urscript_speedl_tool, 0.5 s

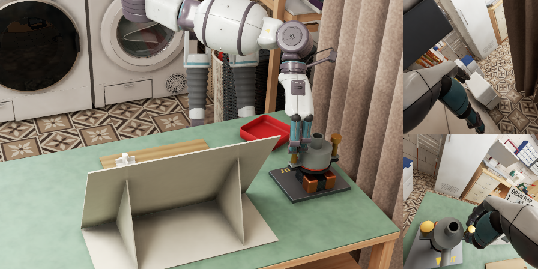R 256 896 1391, -1 100 0, -5 -1 -100, 16, tips 23 40 152, 33 76 153, 8 78 153. L 945 836 1780, 0 100 0, -12 0 99, 119, tips 21 13 152, 30 -130 154, 6 -130 154. Camera 1035, 1 53 85, 100 -2 0

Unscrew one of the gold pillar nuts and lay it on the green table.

speedl(in_tool([-0.003, 0.001, 0.000, 0.00, -0.01, -1.45]), a=5) # right
rq_move(253) # right
set_thumb([0.000, 0.000, 0.000]) # right
set_index([0.000, -0.002, 0.000]) # right
set_middle([0.000, 0.000, 0.000]) # right
speedl(in_tool([0.000, -0.001, 0.000, 0.00, 0.00, 0.00]), a=5) # left
rq_move(0) # left
set_thumb([0.000, 0.000, 0.000]) # left
set_index([0.000, 0.000, 0.000]) # left
set_middle([0.000, 0.000, 0.000]) # left
